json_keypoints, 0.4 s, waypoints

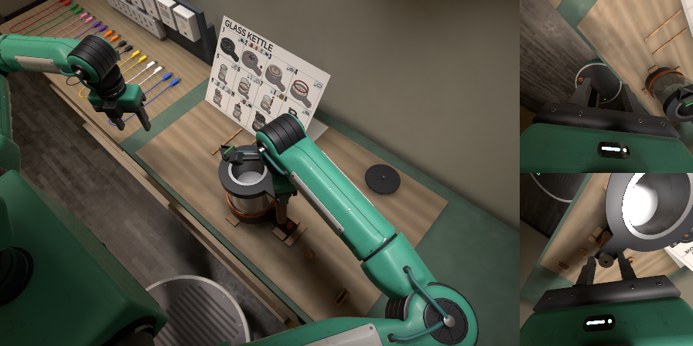R 500 -121 216, 0 -1 -100, 65 76 -1, 42. L 386 270 272, 0 -1 -100, 59 -81 1, 59. Base. Camera 217 -350 916, 35 37 -86, 65 -75 -6
{"right": {"points": [499.9, -119.5, 336.1, 480.1, -144.1, 216.3, 519.9, -97.1, 215.9]}, "left": {"points": [385.5, 271.5, 392.5, 409.0, 238.4, 272.8, 362.3, 302.5, 272.1]}, "base": [0.0, 0.0, 0.000]}

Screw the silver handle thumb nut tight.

{"right": {"points": [499.6, -119.7, 336.4, 493.7, -151.1, 216.6, 506.1, -90.7, 216.1]}, "left": {"points": [385.6, 271.6, 392.4, 409.0, 238.5, 272.8, 362.4, 302.5, 272.1]}, "base": [0.0, 0.1, 0.000]}
